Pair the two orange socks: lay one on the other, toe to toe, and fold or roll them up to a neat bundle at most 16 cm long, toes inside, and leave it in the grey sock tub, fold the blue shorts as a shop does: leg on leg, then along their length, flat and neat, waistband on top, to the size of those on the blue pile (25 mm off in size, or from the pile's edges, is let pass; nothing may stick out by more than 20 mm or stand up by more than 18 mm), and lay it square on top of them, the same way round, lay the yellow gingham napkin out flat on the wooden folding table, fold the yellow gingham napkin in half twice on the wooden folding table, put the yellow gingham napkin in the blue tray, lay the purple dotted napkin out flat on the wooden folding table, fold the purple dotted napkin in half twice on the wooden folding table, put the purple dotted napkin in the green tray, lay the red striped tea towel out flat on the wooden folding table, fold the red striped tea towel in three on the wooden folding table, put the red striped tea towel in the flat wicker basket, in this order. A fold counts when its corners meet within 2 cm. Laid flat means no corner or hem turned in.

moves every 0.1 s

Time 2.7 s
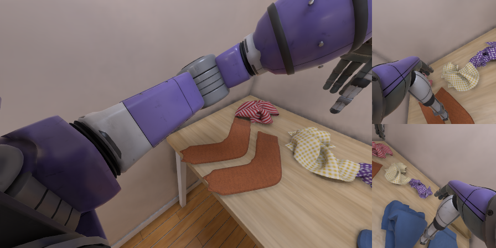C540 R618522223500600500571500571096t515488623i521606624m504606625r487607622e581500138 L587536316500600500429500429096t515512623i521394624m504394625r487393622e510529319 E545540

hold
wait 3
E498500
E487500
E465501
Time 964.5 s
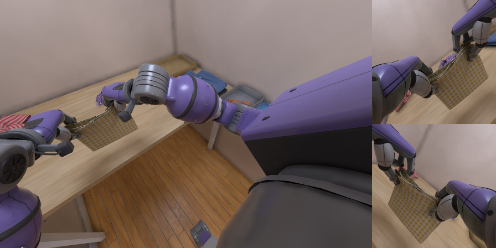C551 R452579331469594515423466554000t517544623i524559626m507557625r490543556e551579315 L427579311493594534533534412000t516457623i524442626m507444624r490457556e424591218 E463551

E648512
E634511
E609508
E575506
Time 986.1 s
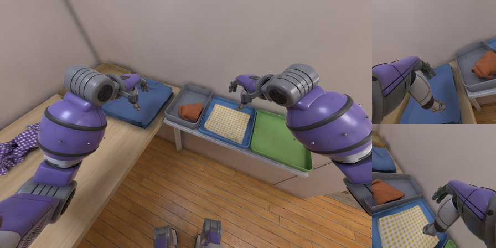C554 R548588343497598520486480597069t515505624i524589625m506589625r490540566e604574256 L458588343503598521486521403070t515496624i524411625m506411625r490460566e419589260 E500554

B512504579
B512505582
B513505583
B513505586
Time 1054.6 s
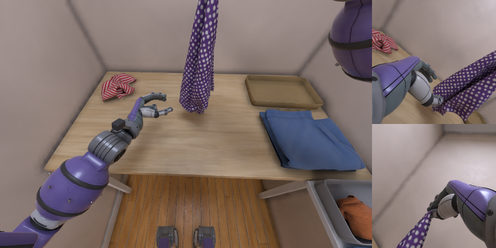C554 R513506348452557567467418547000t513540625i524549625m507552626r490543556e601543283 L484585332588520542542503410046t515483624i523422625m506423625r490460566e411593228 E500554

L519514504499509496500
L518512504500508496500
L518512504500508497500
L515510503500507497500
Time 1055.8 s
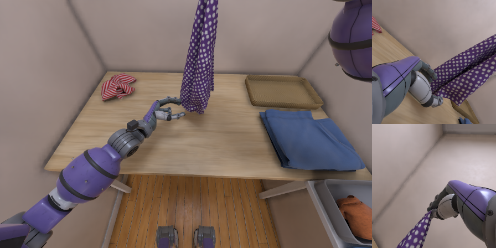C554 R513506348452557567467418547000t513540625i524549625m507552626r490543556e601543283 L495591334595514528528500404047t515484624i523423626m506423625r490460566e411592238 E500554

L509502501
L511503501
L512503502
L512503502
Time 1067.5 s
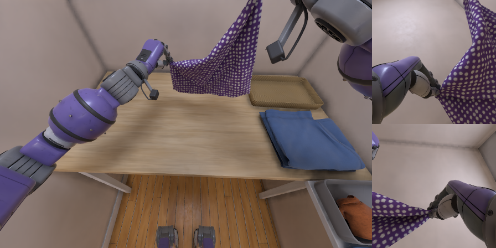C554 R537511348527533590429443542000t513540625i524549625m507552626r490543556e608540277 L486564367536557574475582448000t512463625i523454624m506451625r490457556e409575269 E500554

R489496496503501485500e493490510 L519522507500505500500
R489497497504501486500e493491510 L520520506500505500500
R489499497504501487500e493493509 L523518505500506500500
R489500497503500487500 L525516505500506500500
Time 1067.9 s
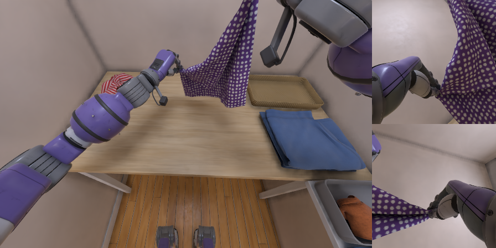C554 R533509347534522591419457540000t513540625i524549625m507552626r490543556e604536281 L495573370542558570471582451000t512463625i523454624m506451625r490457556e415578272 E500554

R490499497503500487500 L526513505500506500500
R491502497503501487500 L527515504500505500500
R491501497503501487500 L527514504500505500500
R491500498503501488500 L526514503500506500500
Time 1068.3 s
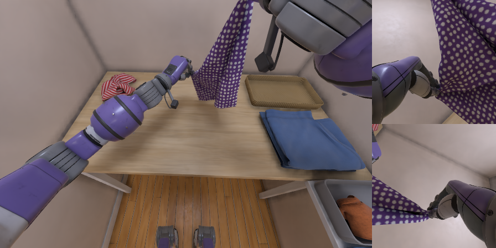C554 R529509345538510592412472539000t513540625i524548625m507552626r490543556e602534284 L506579372548557567467582453000t512463625i523454624m506451625r490457556e424580276 E500554

R490500498503500488500 L526514503500506500500
R492500498503500490500 L522512503500504500500
R495500498502500493500 L516508503500503500500
R497500499501500496500 L509504501
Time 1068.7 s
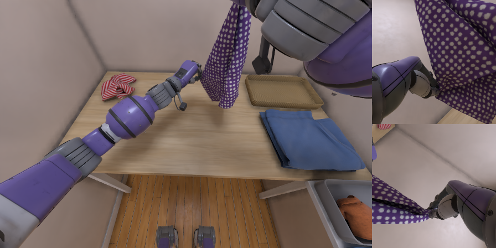C554 R526508345539501592409483539000t513540625i524548625m507552626r490543556e599533287 L516584373552557563464582456000t512463625i523454624m506451625r490457556e431580279 E500554

hold
hold
hold
hold
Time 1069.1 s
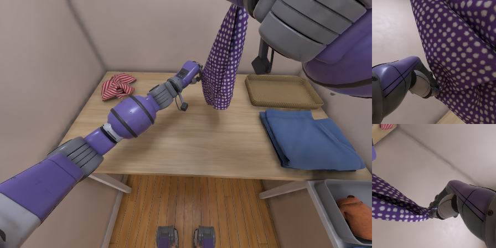C554 R525508345539500592409484539000t513540625i524548625m507552626r490543556e599532287 L517584373552557563463582456000t512463625i523454624m506451625r490457556e431580279 E500554

hold
hold
hold
hold
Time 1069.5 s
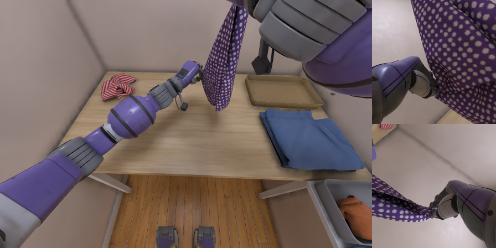C554 R525508345539500592409484539000t513540625i524548625m507552626r490543556e599532287 L517584373552557563463582456000t512463625i523454624m506451625r490457556e431580279 E500554

hold
hold
hold
hold
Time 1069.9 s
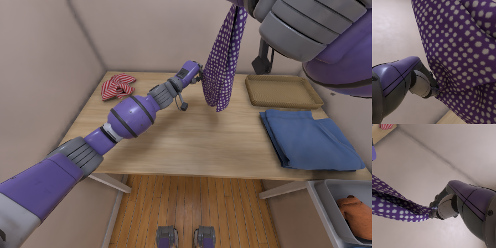C554 R525509345539500592409484539000t513540625i524548625m507552626r490543556e599533287 L517584373552557563463582456000t512463625i523454624m506451625r490457556e431580279 E500554

hold
hold
hold
hold
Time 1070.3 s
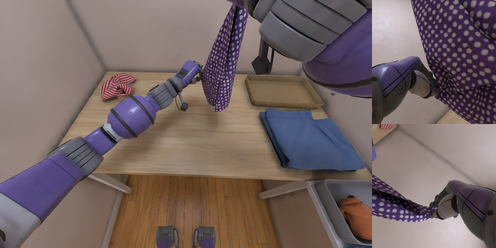C554 R525509345539500592409484539000t513540625i524548625m507552626r490543556e599533287 L517584373552557563463582456000t512463625i523454624m506451625r490457556e431580279 E500554

hold
hold
hold
hold
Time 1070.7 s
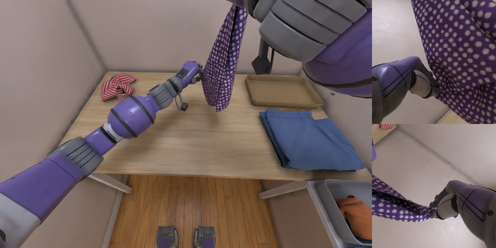C554 R525509345539500592409484539000t513540625i524548625m507552626r490543556e599532287 L517584373552557563463582456000t512463625i523454624m506451625r490457556e431580279 E500554

hold
hold
hold
hold
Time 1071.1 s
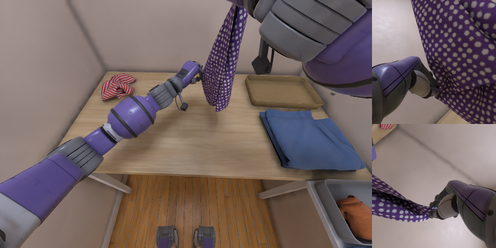C554 R525509345539500592409484539000t513540625i524548625m507552626r490543556e599532287 L517584373552557563463582456000t512463625i523454624m506451625r490457556e431580279 E500554

L499500500t505482494i499504498m500505497r500500501
L498500499t504498498i502490502m501491500r500501504
L496499498t503516499i502473502m500479500r500501505
L495499497t503523500i503468502m499476501r500503507
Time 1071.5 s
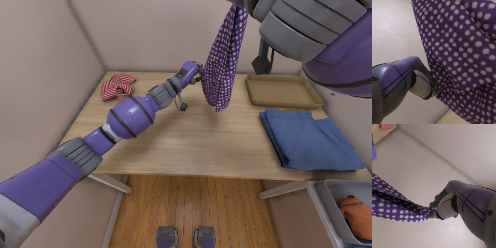C554 R525509345539500592409484539000t513540625i524548625m507552626r490543556e599533287 L516584373552557563463582456007t514465624i524444627m507441625r490458559e430580278 E500554

L495499497t501522500i500478499m499479500r500502507
L496498497t500511500i499489498
L495498497t500503500
L494499496499499499500i499499499
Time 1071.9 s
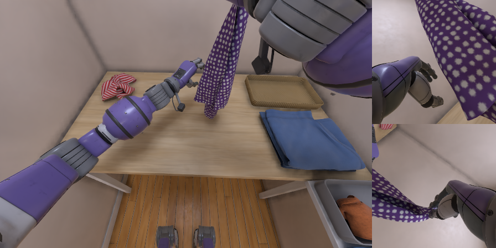C554 R525509345539500592409484539000t513540625i524548625m507552626r490543556e599532287 L514583371552557563463582456050t515486624i524421625m506421625r490460566e428580278 E500554

L492499494497498496500
L491499492496497493500
L489498490494496491500
L488498488493494489500
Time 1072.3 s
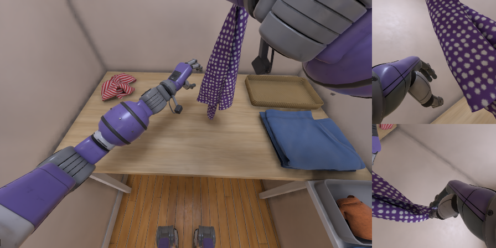C554 R525509345539500592409484539000t513540625i524548625m507552626r490543556e599533287 L510582368555556562473582450050t515486625i523421625m506421625r490460566e426584272 E500554

L486498487492493488500e500516478
L486499487492494487500e500516477
L487498488493494488500e502515478
L487499487493494488500
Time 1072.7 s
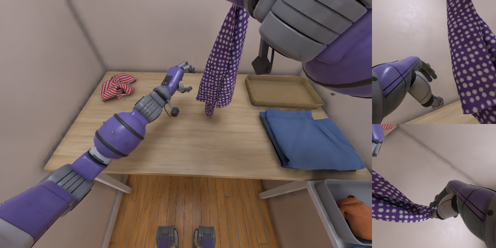C554 R525509345539500592409484539000t513540625i524548625m507552626r490543556e599532287 L504581362559553561493578438050t515486625i523421625m506420625r490460566e426590263 E500554

L487498487493494488500
L487499487492493488500
L490499487492493487500
L493499486493494487500
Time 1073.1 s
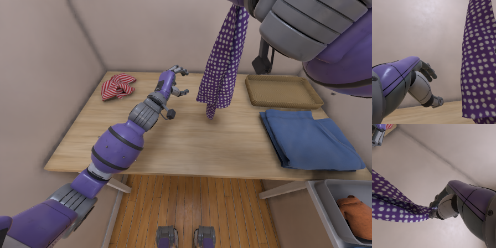C554 R525508345539500592409484539000t513540625i524548625m507552626r490543556e599532287 L499581357563548561513570430050t515486625i523421625m506420625r490460566e429596253 E500554

L496500486493494488500
L498501486492494488500
L499501485492494488500
L500501485492494488500
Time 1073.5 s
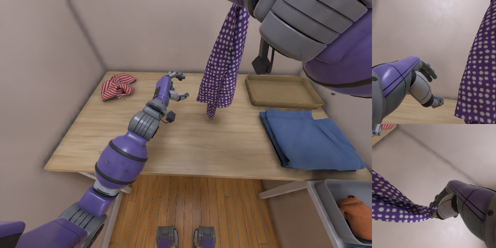C554 R525508345539500592409484539000t513540625i524548625m507552626r490543556e599532287 L498580350566544561531558425050t515486625i523421625m506420625r490460566e437601243 E500554

L500502485492493488500
L500502486492493488500e520505479
L500501486493494488500e513503483
L500501486493494488500e511503484
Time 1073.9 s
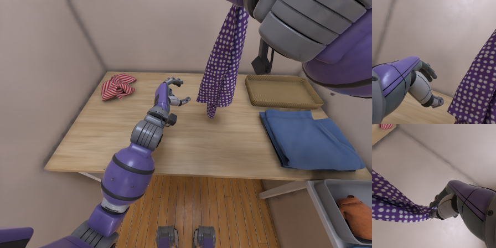C554 R525509345539500592409484539000t513540625i524548625m507552626r490543556e599533287 L498581344568538563548542423050t515486625i523421625m506420625r490460566e446604234 E500554

L500502485492494488500e511502484
L500501485492494488500e510501485
L500501485492494488500e510501485
L500502485492494488500e509501486
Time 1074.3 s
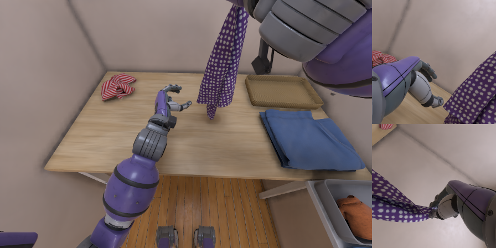C554 R525509345539500592409484539000t513540625i524548625m507552626r490543556e599533287 L498581338568533565561523424050t515486625i523421625m506420625r490460566e450605227 E500554

L500501486492494488500e507500487
L501501486493494488500e506499488
L500501488494495490500e505500490
L500501491495496493500e503500494
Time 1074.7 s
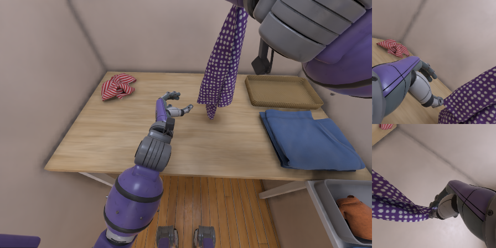C554 R525509345539500592409484539000t513540625i524548625m507552626r490543556e599533287 L498582332568528568570504428050t515486625i523421625m506420625r490460566e453605222 E500554

hold
L500500499
L500501500
hold
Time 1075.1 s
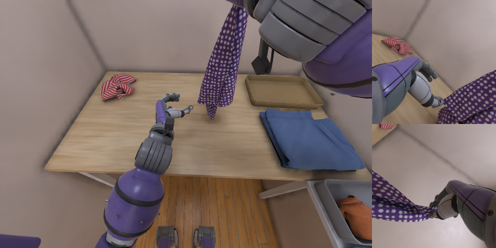C554 R525509345539500592409484539000t513540625i524548625m507552626r490543556e599533287 L498582331568528568571500430050t515486625i523421625m506420625r490460566e453605221 E500554

hold
hold
hold
hold
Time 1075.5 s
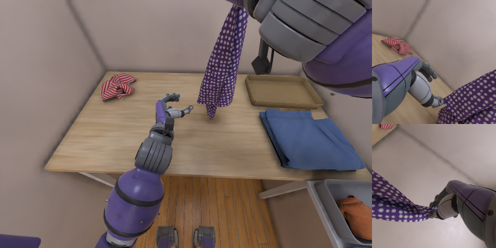C554 R525509345539500592409484539000t513540625i524548625m507552626r490543556e599533287 L498582331568528568571500429050t515486625i523421625m506420625r490460566e453605221 E500554

hold
hold
hold
hold
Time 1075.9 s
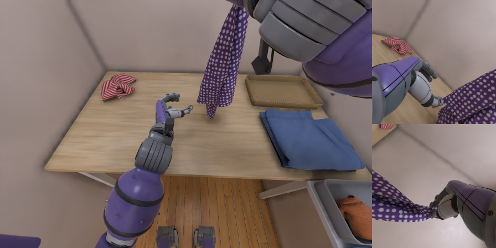C554 R525509345539500592409484539000t513540625i524548625m507552626r490543556e599533287 L498582331568528568571500429050t515486625i523421625m506420625r490460566e453605221 E500554

hold
hold
hold
hold
hold
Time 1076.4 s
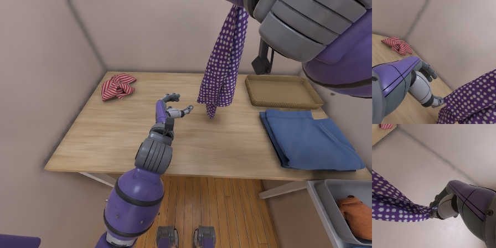C554 R525509345539500592409484539000t513540625i524548625m507552626r490543556e599533287 L498582331568528568571500429050t515486625i523421625m506420625r490460566e453605221 E500554

hold
hold
hold
hold
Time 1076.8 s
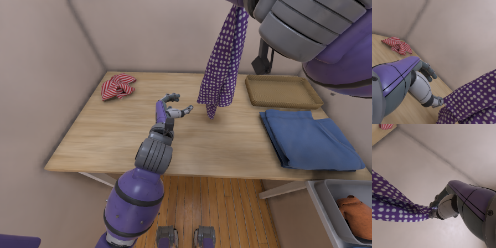C554 R525509345539500592409484539000t513540625i524548625m507552626r490543556e599533287 L498582331568528568571500429050t515486625i523421625m506420625r490460566e453605221 E500554

hold
hold
hold
hold
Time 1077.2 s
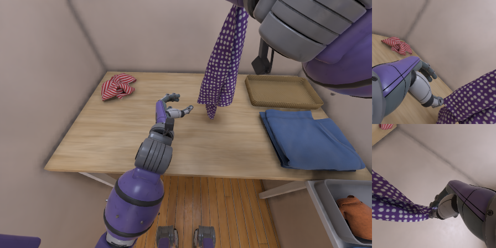C554 R525509345539500592409484539000t513540625i524548625m507552626r490543556e599533287 L498582331568528568571500429050t515486625i523421625m506420625r490460566e453605221 E500554

hold
hold
hold
hold
hold
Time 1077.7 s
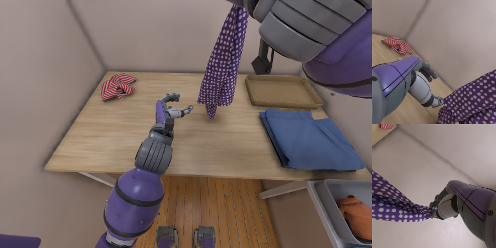C554 R525509345539500592409484539000t513540625i524548625m507552626r490543556e599533287 L498582331568528568571500429050t515486625i523421625m506420625r490460566e453605221 E500554

hold
hold
hold
hold
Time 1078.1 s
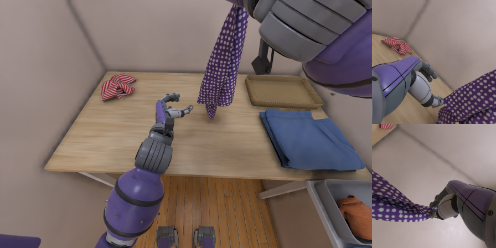C554 R525509345539500592409484539000t513540625i524548625m507552626r490543556e599533287 L498582331568528568571500429050t515486625i523421625m506420625r490460566e453605221 E500554

hold
hold
hold
hold
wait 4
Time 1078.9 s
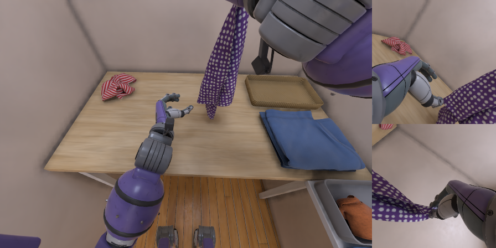C554 R525509345539500592409484539000t513540625i524548625m507552626r490543556e599533287 L498582331568528568571500429050t515486625i523421625m506420625r490460566e453605221 E500554

hold
hold
hold
R500500500500500499500
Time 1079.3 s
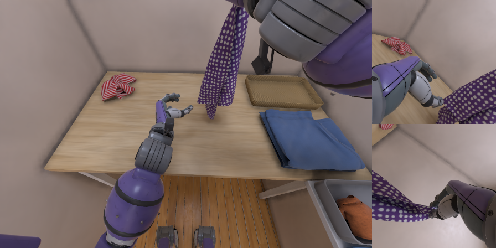C554 R525509345539500592409485539000t513540625i524548625m507552626r490543556e599533287 L498582331568528568571500429050t515486625i523421625m506420625r490460566e453605221 E500554

R500499501499500496500
R500498502498499493500
R501497503497498489500
R501496504496497485500
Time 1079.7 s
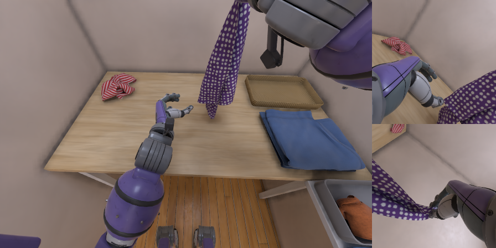C554 R526508346537498593407498537000t513540625i524548625m507552627r490543556e600530286 L498582331568528568571500429050t515486625i523421625m506420625r490460566e453605221 E500554

R501495504495497483500m498489494
R501495504495497484500
R500496505496496484500
R500496505496496483500
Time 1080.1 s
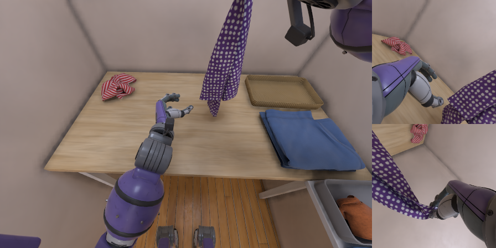C554 R525506348532495595408523532000t512540625i524548625m505552626r490543555e601523285 L498582331568528568571500429050t515486625i523421625m506420625r490460566e453605221 E500554

R501496504497497483500e499482498
R500496503497497483500e500482498
R500497503497498483500
R500498502498498483500
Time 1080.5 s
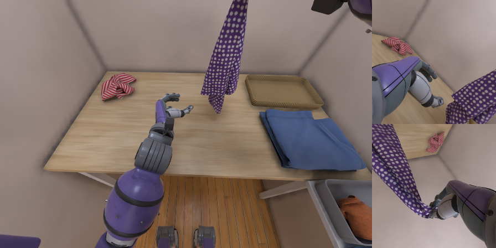C554 R525504349526491596416547527000t512541625i524548625m505552626r490543556e601516285 L498581331568528568571500430050t515486625i523421625m506420625r490460566e453605221 E500554

R501498502499497483500
R501498502498497483500
R501497503498498484500
R501498503498498484500
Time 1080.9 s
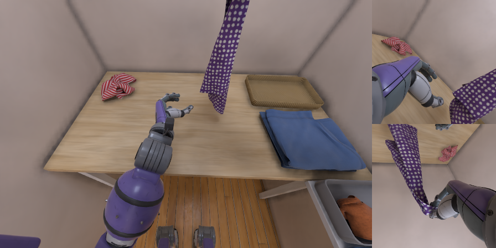C554 R525503350520487597430567523000t512541625i524548625m505552626r490543556e599511284 L498581331568528568571500430050t515486625i523421625m506420625r490460566e453605221 E500554

R501498502499498487500
R500498501499499490500
hold
hold
